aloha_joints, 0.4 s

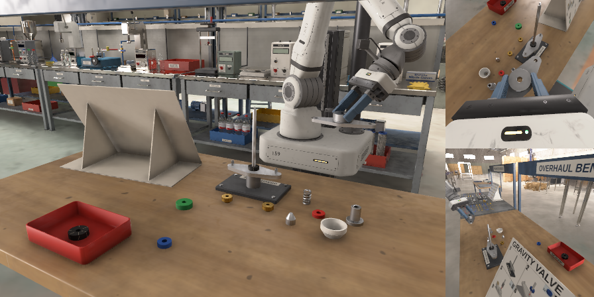R joints -57 8 124 -44 69 131, 373 218 219, 45 -51 -73, -75 -66 0, 47. Torso joints 505. Base. Camera 1275 421 420, -81 -50 -31, -52 85 -1
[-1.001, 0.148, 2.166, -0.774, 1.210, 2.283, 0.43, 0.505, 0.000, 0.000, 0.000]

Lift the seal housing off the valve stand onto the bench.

[-1.007, 0.264, 2.230, -0.830, 1.087, 2.427, 0.36, 0.505, 0.000, 0.000, 0.000]
